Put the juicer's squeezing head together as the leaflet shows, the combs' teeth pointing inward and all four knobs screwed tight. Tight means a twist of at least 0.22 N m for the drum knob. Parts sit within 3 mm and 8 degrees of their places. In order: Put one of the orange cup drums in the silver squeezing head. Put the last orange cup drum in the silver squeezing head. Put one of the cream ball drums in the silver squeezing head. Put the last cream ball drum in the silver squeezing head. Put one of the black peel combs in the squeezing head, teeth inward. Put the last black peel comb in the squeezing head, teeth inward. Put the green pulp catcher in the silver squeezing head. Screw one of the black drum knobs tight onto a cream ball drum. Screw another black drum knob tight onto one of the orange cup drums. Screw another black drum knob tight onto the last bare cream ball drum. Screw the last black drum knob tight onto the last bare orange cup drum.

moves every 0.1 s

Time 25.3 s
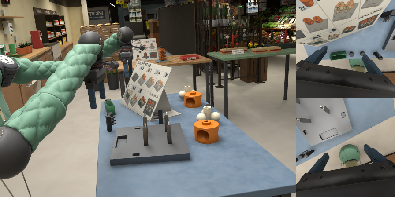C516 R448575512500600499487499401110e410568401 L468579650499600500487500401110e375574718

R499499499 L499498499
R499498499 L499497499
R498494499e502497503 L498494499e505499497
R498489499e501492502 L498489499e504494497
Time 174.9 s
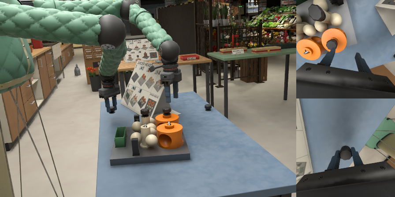C516 R444618620500600500436500423034e462510511 L521594566501600500545500589062e470489669

R519480455499482500500 L532505545500457500500e492511519
R519480455500482500500 L531511544500459500500e494514514
R519479455500483500500 L531512542500460500500e495513510
R517480454499483501500 L531513542501459500500e496515507
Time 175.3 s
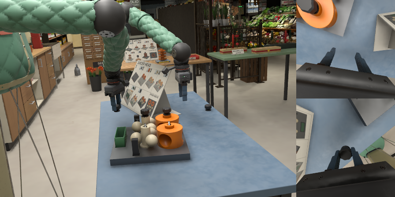C516 R452611603500600500456500410034e464499491 L534599583500600500490500600062e466492678

R517478455500482500500 L531510542501460499500e497514505
R517479456500482500500 L530514543500459499500e498518503
R517479458499482500500 L530513541500459500500e499516499
R517481458499482500500 L530512542500460500500e501515495
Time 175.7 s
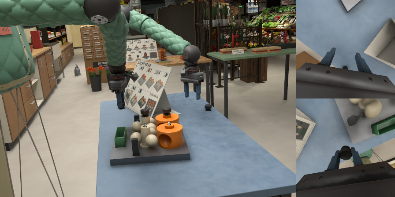C516 R461602584500600500482500402034e462487473 L548605602500600500434500575062e463496683

R518481456500482500500 L531512543501459499500e502517493
R519480456500482500500 L530513543501459499500e504520490
R519479455500482500500 L530512541500459500500e504519487
R518479455500482500500 L530510541500459499500
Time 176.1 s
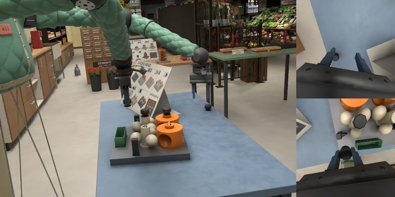C516 R470594565500600500510500400034e457478455 L562611621499600500402499521062e463501683

R517484454499482500500 L526510538501463499500
R518490454499482500500 L521508532501469500500
R518496455500482500500 L515505522500478500500
R520500452500481500500 L510503515500485499500
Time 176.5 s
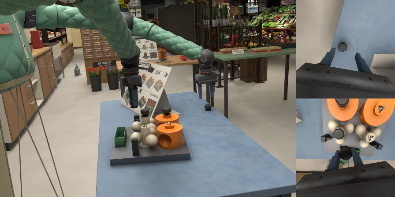C516 R480590543500600500541500409034e450473438 L573616637499600500404499471062e463506680

R518503455500482500500e486504475 L505501508501492499500e506510482
R515505462500485500500e490505482 L502500504501496499500e509509481
R512505470499488499500 L501498502
R509505477499490499500
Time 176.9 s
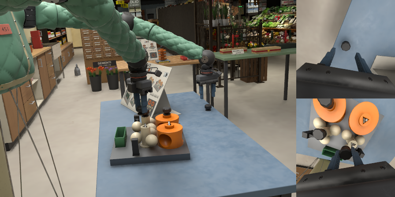C516 R487593528500600500559499420034e444473427 L574616639500600500406500466062e464506679

R506504483500492500500 L499498500500500500500
R504502488500495500500
R502501492500497500500
R501500494
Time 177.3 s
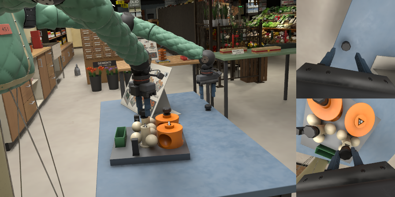C516 R489594523500600500565500424034e442474424 L574617639500600500406500466062e464506679

R500501496500499499500
R498503498
R498503499500500500500
R498502500
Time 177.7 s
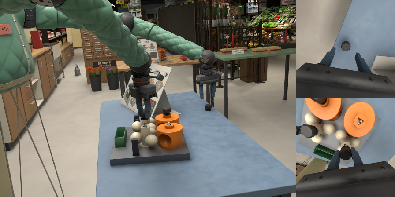C516 R489596523500600500566500425034e442475424 L574616639500600500406500466062e464506679

R499502500
R499502500
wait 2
R498499499
hold
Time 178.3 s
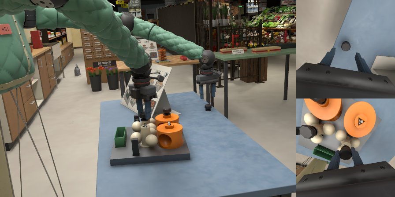C516 R489597523500600500566500425034e442476424 L574617639500600500406500466062e464506679

hold
hold
R499502498
R499506498
R498506498
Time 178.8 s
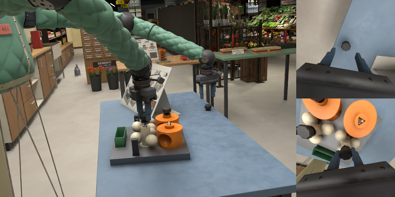C516 R489598522500600500566500425034e442477424 L574616639500600500406500466062e464506679

R498503499
R499502499
R499502499
R498503500
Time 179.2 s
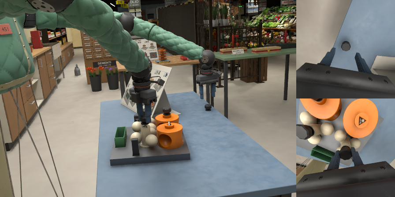C516 R489600522500600500566500425034e442478424 L574617639500600500406500466062e464506679

R499503500
R499504499
R499503498
R498502499e505504507
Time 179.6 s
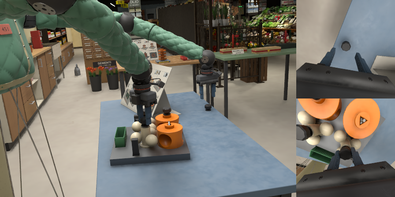C516 R489602522500600500566500425034e443480424 L574617639500600500406500466062e464506679

R498501499e505503507
Re503507504
hold
hold
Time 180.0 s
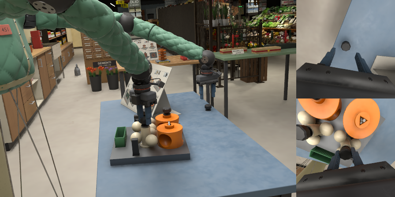C516 R489602522500600500566500425034e443479425 L574617639500600500406500466062e464507679

hold
R498502499500523500500
R498502499500546500500e502511502
R498502499500554500500
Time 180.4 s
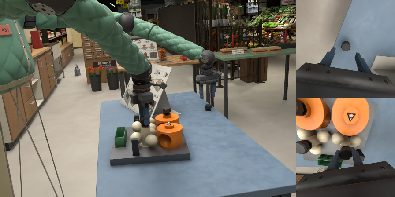C516 R489602522500600500528499404034e443480424 L574617639500600500406500466062e464507679

R498502500500554500500e502511502
R498502500500556500500
R498502500500556500500
R498502500500555500500e502512501
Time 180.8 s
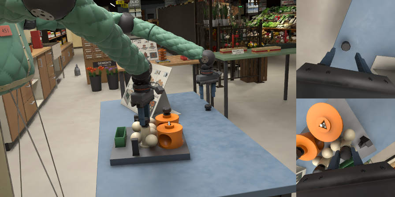C516 R489602522500600499447499415034e442483423 L574617639500600500406500466062e464507679

R498502500500554500500
R498502500500554500500e502512502 L498498499
R498502500500554500500
R498502500500555500500e502511502
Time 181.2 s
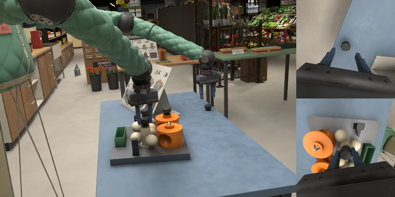C516 R489603522499600500402499481034e441485422 L574617639500600500406500466062e464506679

R499502500500555500500
R499502500500554500500
R499502500500555500500e501512501
R499502500500554500500
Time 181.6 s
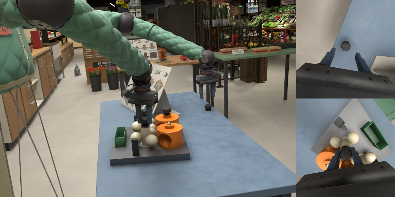C516 R489603522499600500420499559034e441488421 L574617639500600500406500466062e464507679

R499502500500554500500
R499502499500554499500e500515501
R499502499500555499500e501512502
R499502499500555500500
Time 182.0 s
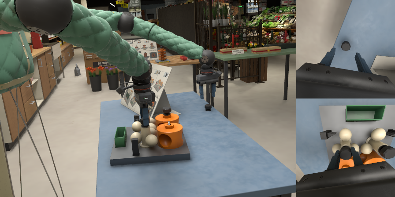C516 R489603522500600500489500599034e440491420 L574617639500600500406500466062e464506679

R499502499500556500500
R499502499500554500500e500513501
R499502499500554500500
R499502499500555500500
